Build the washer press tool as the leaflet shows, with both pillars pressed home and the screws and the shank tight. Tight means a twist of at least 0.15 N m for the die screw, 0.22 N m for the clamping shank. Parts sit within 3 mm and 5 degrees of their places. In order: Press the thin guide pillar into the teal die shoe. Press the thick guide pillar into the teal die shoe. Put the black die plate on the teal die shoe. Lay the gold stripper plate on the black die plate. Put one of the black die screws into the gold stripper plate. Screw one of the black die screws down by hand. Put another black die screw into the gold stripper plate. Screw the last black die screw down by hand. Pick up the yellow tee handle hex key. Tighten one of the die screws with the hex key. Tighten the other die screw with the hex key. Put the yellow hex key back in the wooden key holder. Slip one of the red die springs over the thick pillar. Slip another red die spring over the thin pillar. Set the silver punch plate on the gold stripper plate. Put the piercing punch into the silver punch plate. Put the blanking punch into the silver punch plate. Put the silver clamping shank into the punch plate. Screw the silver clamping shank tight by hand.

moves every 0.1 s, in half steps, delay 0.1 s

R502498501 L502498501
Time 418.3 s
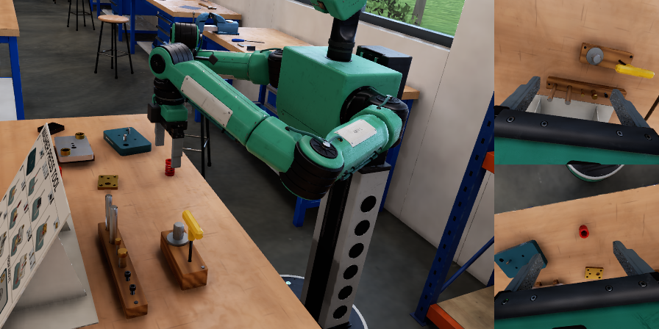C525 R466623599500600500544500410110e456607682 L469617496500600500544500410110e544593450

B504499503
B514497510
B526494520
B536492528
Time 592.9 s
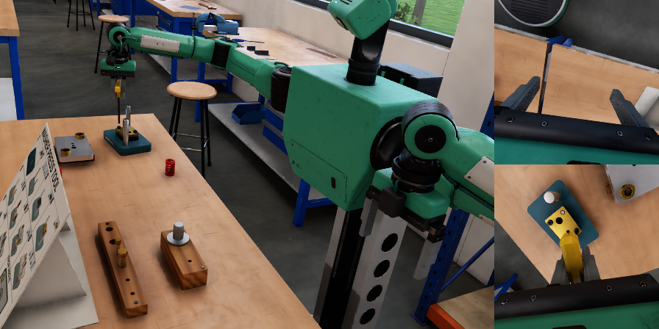C525 R407638644500600500401500485018e496594670 L572609406500600500550500413110e655592386

hold
hold
hold
R502500498
R500504498
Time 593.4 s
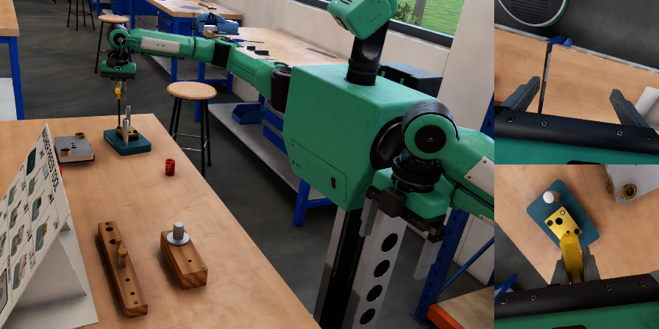C525 R407639644500600500401500485018e496594670 L572609406500600500550500413110e655592386

R500508498
R500508500
R502506500
R502504500498506502500
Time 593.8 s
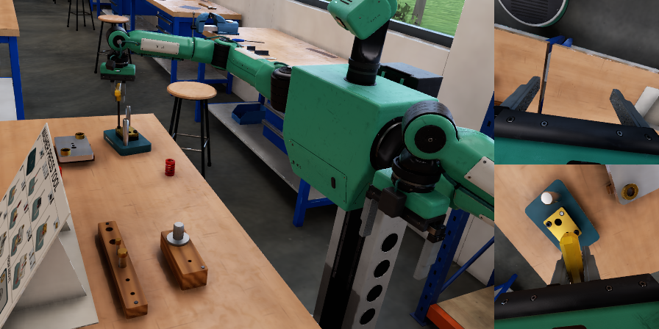C525 R407641644501600500401501485018e495594670 L572609406500600500550500413110e655592386

R502504500500536502500
R500504498500566500500
R500504500500580500500
R500504500500582502500
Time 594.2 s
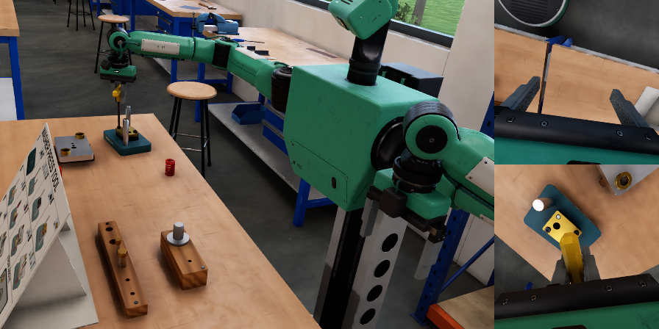C525 R407641644501600501404500526018e495594669 L573609406500600500550500413110e654592386

R502504500500584502500
R500504500498584502500
R500504500498582502500
R500504500500584502500
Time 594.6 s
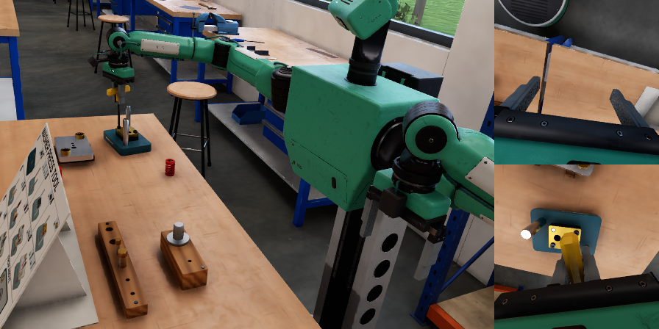C525 R407641644501600500438500578018e495594669 L573609406500600500550500413110e654592386

R500504500500584502500
R500506500500584502500
R500506500500582502500
R500506500500580502500
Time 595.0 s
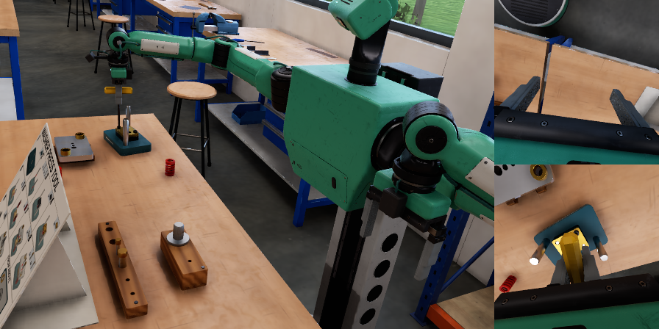C525 R407641644501600501496499600018e495594669 L573609406500600500550500413110e654592386

R500504500500572502500
R500504500500562502500
R500504500500556502500
R500504500500552502500
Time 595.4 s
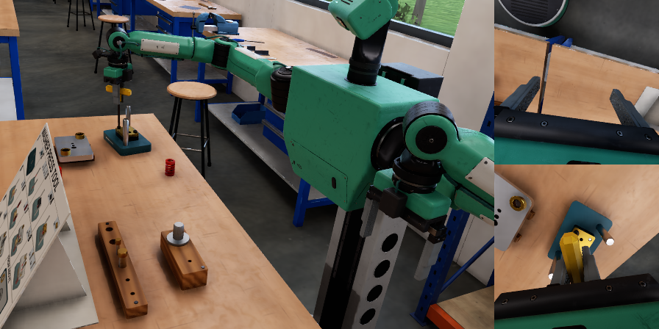C525 R407641644501600501542499591018e495594669 L573609406500600500550500413110e654592386

R500504500500534502500
hold
hold
R500504500500490502500
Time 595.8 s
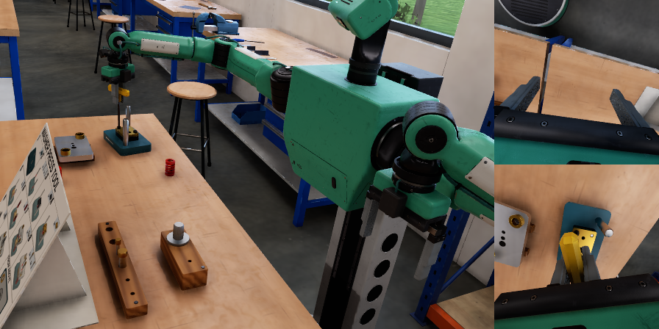C525 R407641644501600500555499584018e495593669 L573609406500600500550500413110e654592386

R500502500500480502500
R500492500500484502500
R500478500
R502458498500498502500
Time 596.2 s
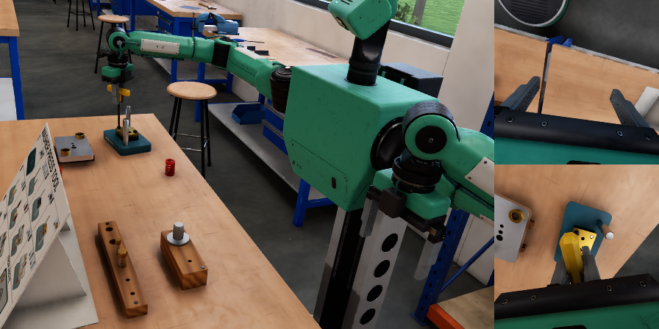C525 R406639644501600500546499589018e495593669 L572609406500600500550500413110e654592386

R507442492500498502500
R516426477500492500500
R523418460500484500500
R532432438500474500500
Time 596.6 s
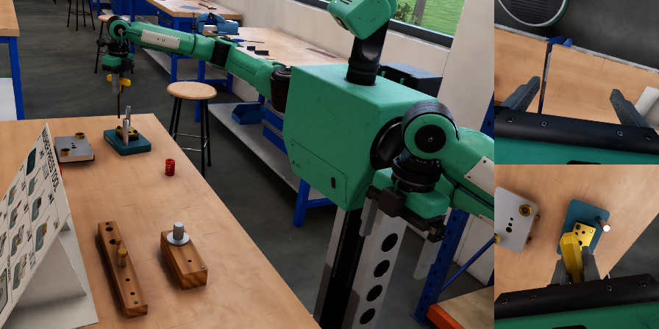C525 R408627640500600500542500591018e494593669 L572608406500600500550500414110e655592386

R542454421500468498500
R547474407500464498500
R547486399498460498500
R548494395498458500500
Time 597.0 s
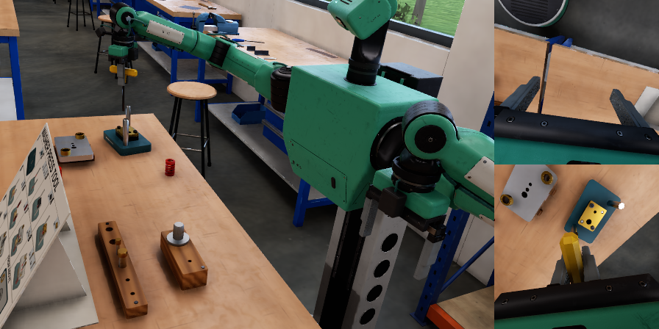C525 R417618622500600501518499598018e492593667 L572609406500600500550500413110e655592386

R546502393500458500500
R546506393500456498500
R546508393498456498500
R550508391498456500500e456504467
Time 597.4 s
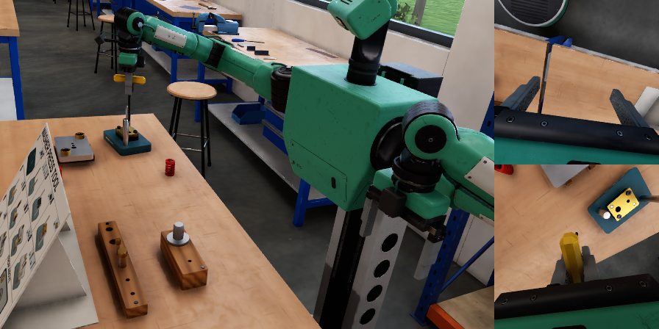C525 R427619599500600501485499599018e485595662 L572609406500600500550500413110e654592386

R552508389498458500500e451504460
R554508390498458498500e445508454
R554508394500456498500e442510446
R552506395500456500500e442508442
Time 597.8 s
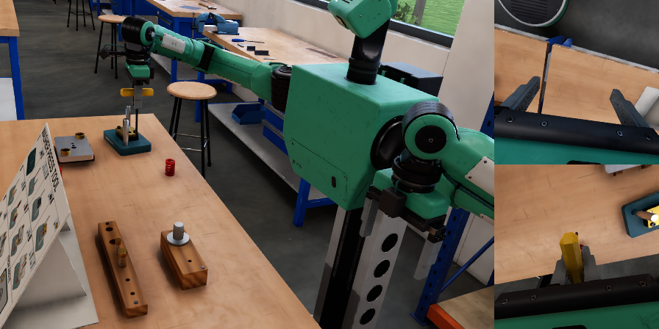C525 R438621575500600500454500589018e474596653 L573609406500600500550500413110e655592386

R551508397498458500500
R553508398498458500500
R552506393498458500500e442494418 Le498498500
R548506389500458500500e442480410 Le498498500
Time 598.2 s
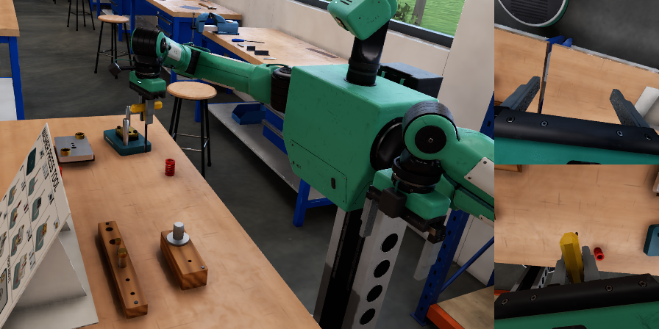C525 R449623552500600500428499569018e461597636 L572609406500600500550500413110e655592386

R544506387500458500500e447474402 Le498498498
R546506391498458498500e453476398
R546504395498458498500e461470399 Le498500500
R549506397498458500500e467474393
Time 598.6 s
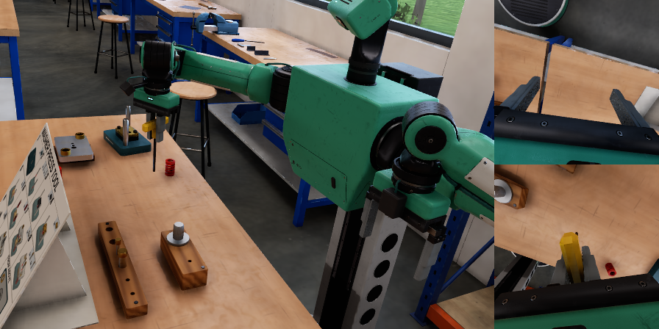C525 R459624527500600501409500542018e451591614 L572608405500600500550500413110e655592386

R551504399498458500500
R551500397498458500500
R551504399498458500500
R551504401498458500500
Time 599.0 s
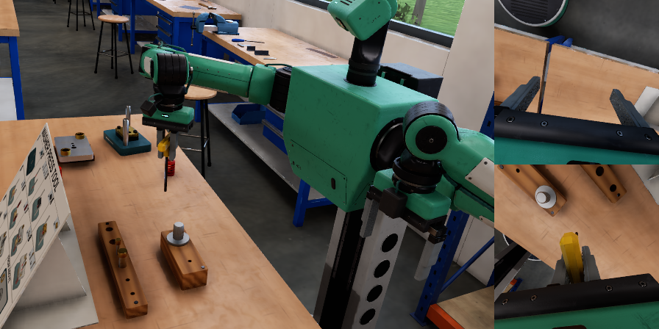C525 R470625504500600500401500511018e446589589 L573609405500600500550500413110e655593386

R549504401498458500500
R547506405500460502500
R545510409500460502500
R540514413498464500500
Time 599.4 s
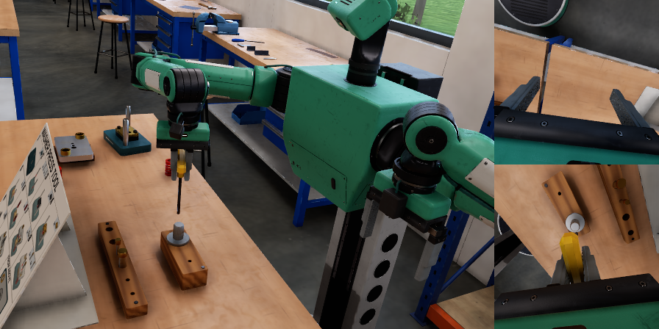C525 R481627482500600501402500479018e448590563 L573609405500600500550500413110e655593386

R534522420498468500500
R524538444498478500500
R516548467498486500500
R507538488
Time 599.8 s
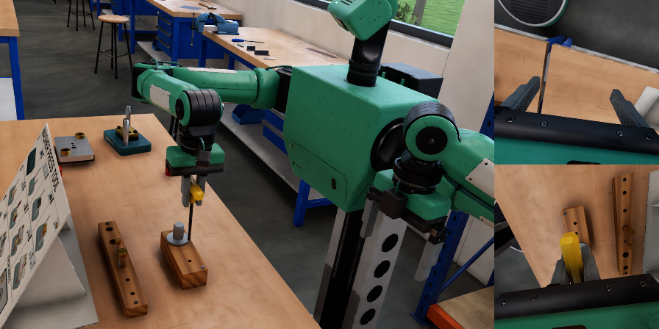C525 R488634466500600501409500459018e451594550 L573609405500600500550500413110e654593386

R500524500
R500510504
hold
hold
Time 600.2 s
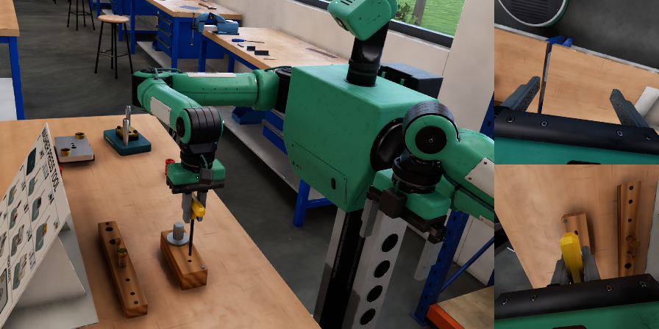C525 R488639465500600500409500458018e451596550 L573609406500600500550500413110e654593386

R500498504
hold
R498498506
R498498506
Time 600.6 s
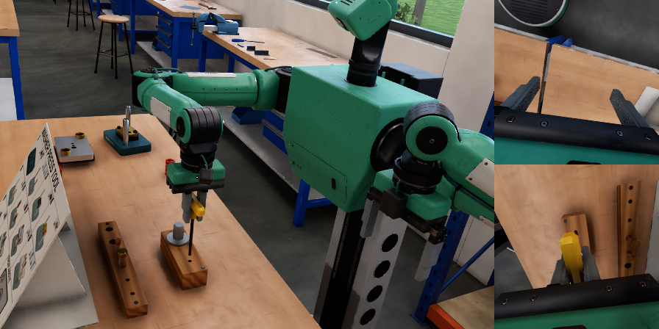C525 R488639465500600500409500458018e451596550 L573609405500600500550500413110e655593386

R500498506
hold
hold
R502500502
R502506504
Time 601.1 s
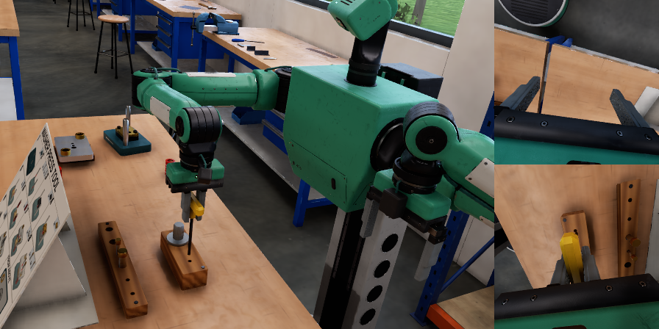C525 R488639466500600500409500458018e451596551 L573609405500600500550500413110e654593386

R502512506
R503516508
R506518506
R504518506
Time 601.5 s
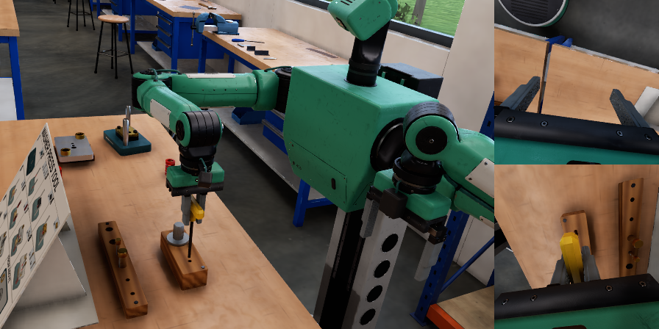C525 R488643467500600500409500458018e451598551 L573609405500600500550500413110e654593386

R502518504
R502524504
R502536504
R502554502
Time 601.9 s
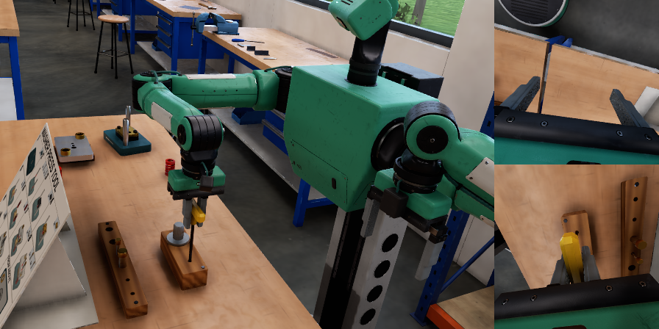C525 R489644467499600499409499458018e451598551 L573609406500600500550500413110e655592386

R502570502
R500566506
R500558506
R499552508
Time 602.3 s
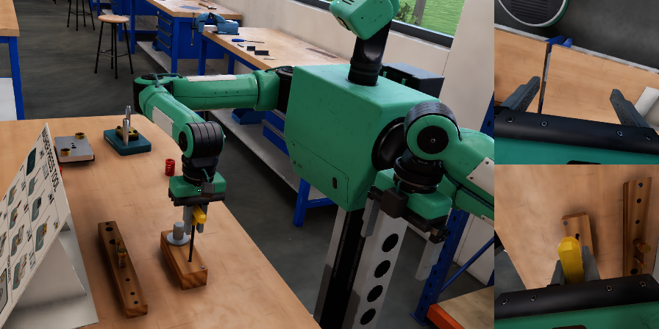C525 R489650466499600499409499458017e451602551 L573609406500600500550500413110e654592386

hold
hold
hold
R502520504
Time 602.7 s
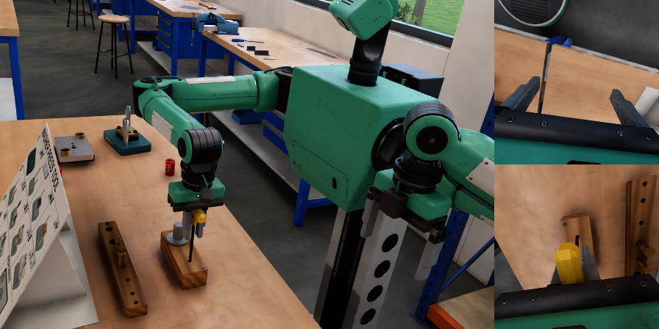C525 R489651467499600499409499458017e451602552 L573609406500600500550500413110e654592386

R500510504
R500494504
R502476504
R504458504
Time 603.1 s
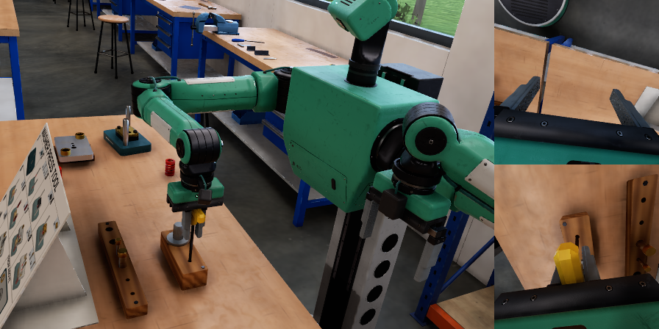C525 R489649467500600500409500458017e451601551 L572609405500600500550500413110e654593386

R504452504
R502462504
R500474502
hold
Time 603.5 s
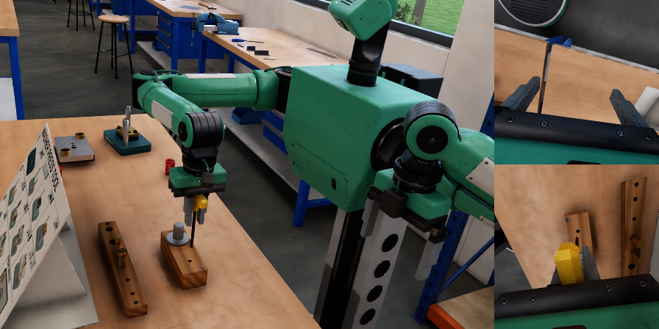C525 R489641467500600500409500458017e451597551 L573609405500600500550500413110e654593386

hold
R502498504
hold
hold
hold
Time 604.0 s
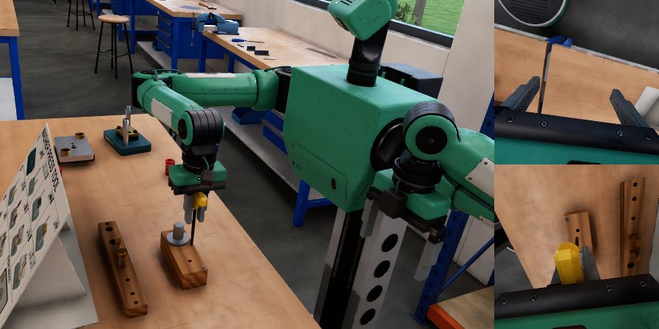C525 R489641467500600500409500458017e451597551 L573609405500600500550500413110e654593386

R500498502
hold
R502498502
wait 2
R500506502
R500514500
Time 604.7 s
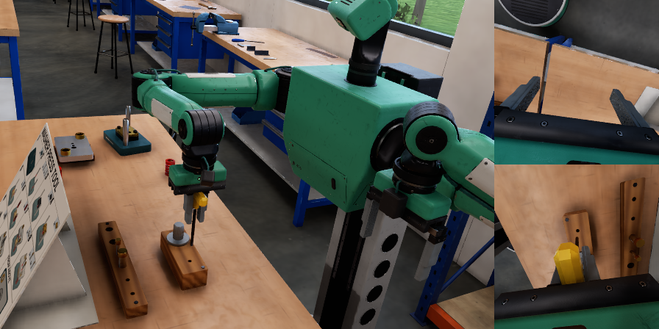C525 R489641467500600500409500458017e451597551 L573609405500600500550500413110e654593386

R500520500498500498500
R498522500
R498522500498500500500
R500520500
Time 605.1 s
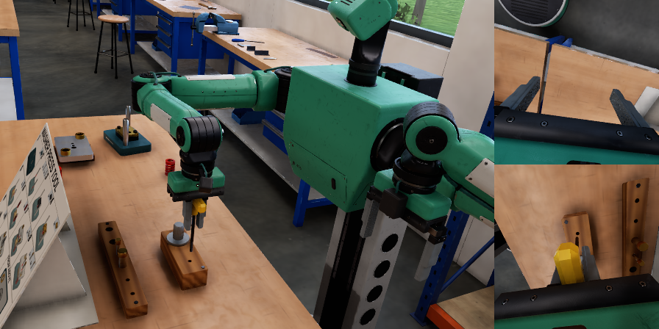C525 R488646466501600500409501458017e451600551 L573609405500600500550500413110e654593386

R500518502498500500500
R500518502
R500520500
R500524500
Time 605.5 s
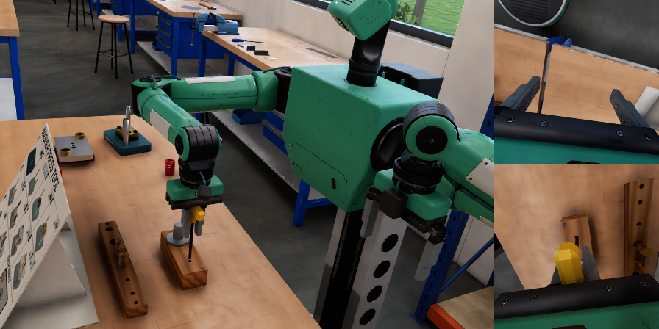C525 R488651466501600499409500458017e451603552 L573609405500600500550500413110e654593386

R502532500
R502540500
R502532500
R502522502
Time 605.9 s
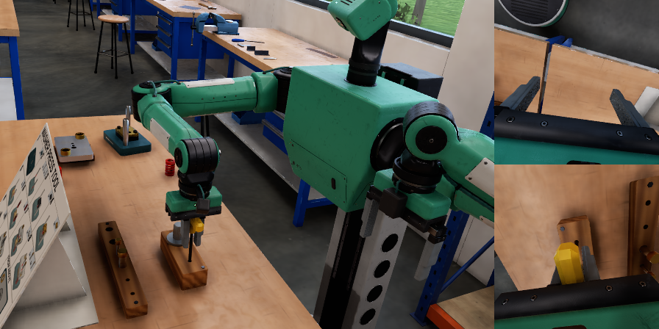C525 R488658466501600499409500458017e451606552 L573609405500600500550500413110e654593386

R502512500
hold
hold
R502496500498500500521
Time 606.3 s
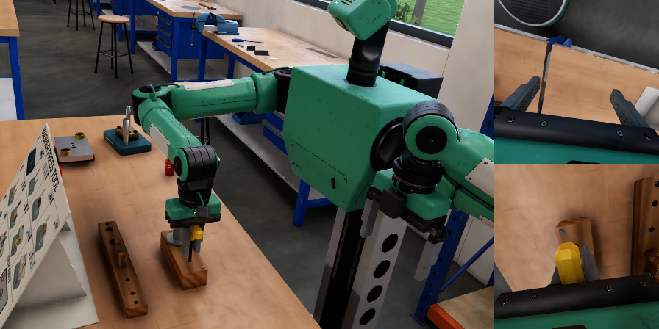C525 R488661466501600499409500458017e451607552 L573609405500600500550500413110e655593386

hold
hold
hold
hold
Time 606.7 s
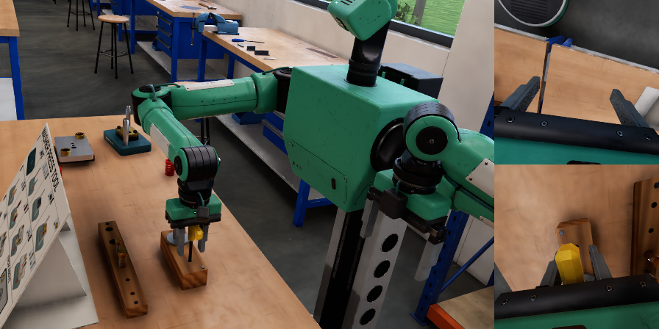C525 R489660465501600499409500458038e451607552 L573609405500600500550500414110e655593386

R500488504
R502474504
R502456502
R500444502
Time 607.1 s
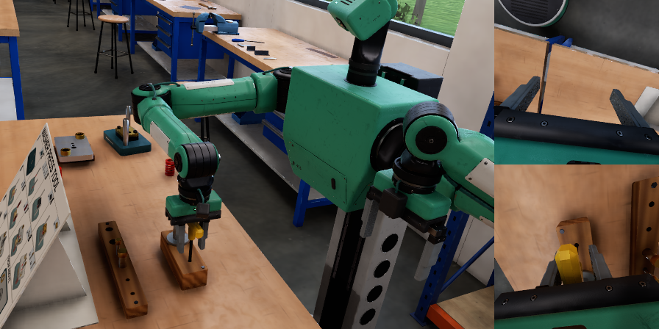C525 R489655465501600499409500458038e451605552 L573609405500600500550500413110e654593386

R500438500
R500436500
R498436502
R495440508
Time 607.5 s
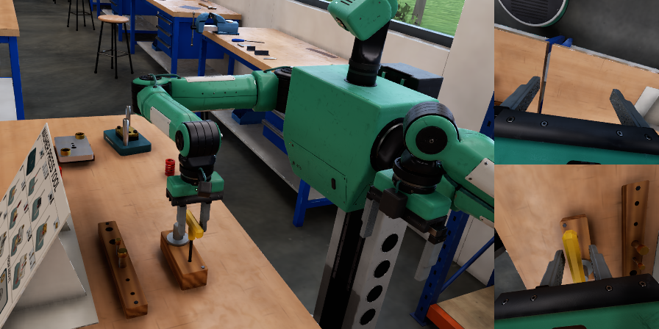C525 R488643465501600498409500458038e451597551 L573609405500600500550500413110e654593386

R485448519
R468458534500500500516
R446476554
R429494569e482496579
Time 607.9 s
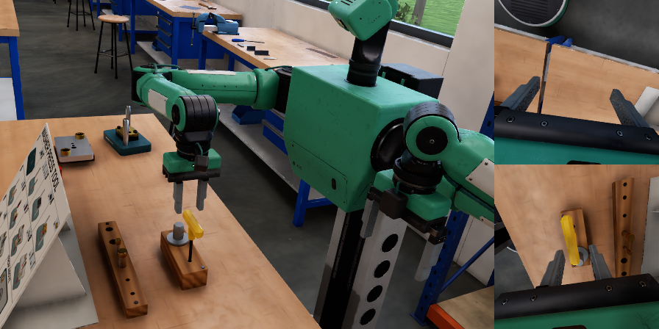C525 R483633470501600498409500458051e449593559 L573609405500600500550500413110e654592386

R418508578500502500500 Le500498500
R416514580
R418516580
R418520578502500500500
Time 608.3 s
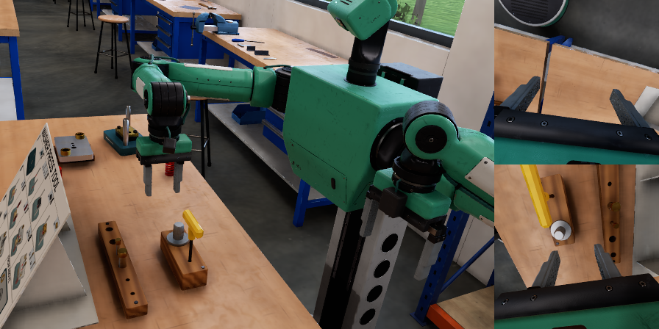C525 R462636489501600498409500458054e446594580 L573609406500600500550500413110e655592386

R418516578502502500500
R418514580
R418512582
R418514582
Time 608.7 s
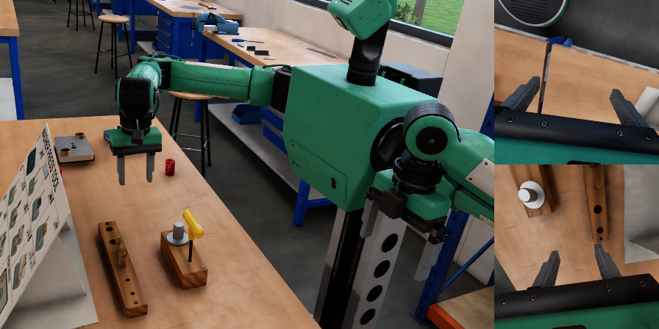C525 R446639503501600499409501459054e447597599 L573609405500600500550500413110e655592386

R418514578500502502500
R419512572
R415512574
R410514576502502500500
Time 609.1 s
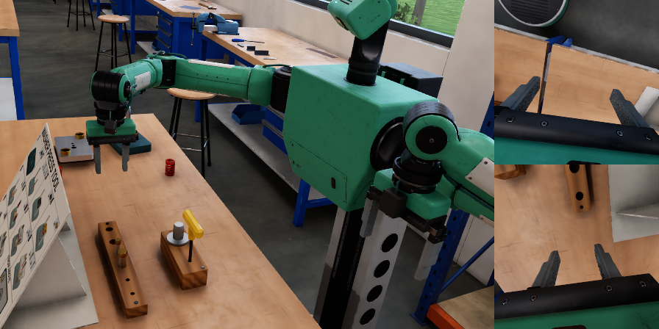C525 R425642522501600499408500460054e450598612 L573609406500600500550500413110e655592386

R412514578
R416514576
R418512576
R416512578500502502500
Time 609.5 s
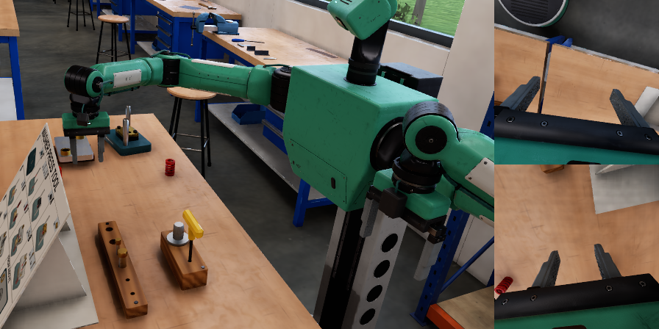C525 R406646539501600499408501461054e452599619 L572609406500600500550500413110e655592386

R414514578e503496510
R416518576
R423526569
R436538558502502502500
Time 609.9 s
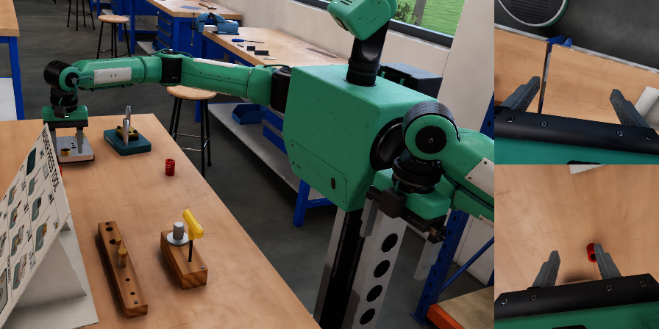C525 R387650555501600499408501461054e453600621 L572609406500600500550500413110e655593386

R461548537
R485552519
R498540506
R502526500
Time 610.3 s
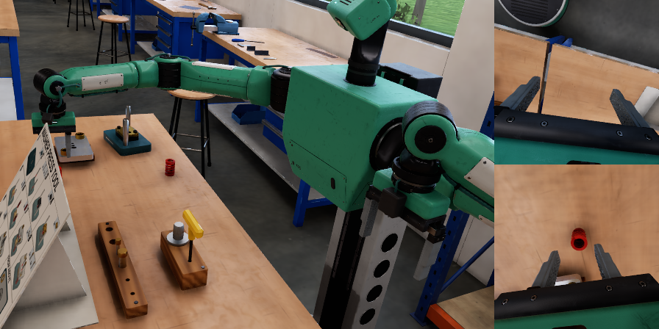C525 R381660561501600500407501462054e453603620 L572609406500600500550500413110e655593386

R502512500
hold
R502498500
hold
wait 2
